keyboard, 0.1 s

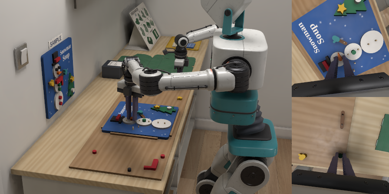R 195 877 2162, 0 100 0, 22 0 98, 16. L -53 856 1727, 0 100 1, 84 0 -54, 19. Base. Camera 1701, 0 40 92, 100 -1 0

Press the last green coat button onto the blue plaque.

R> r6 x2 L> r8
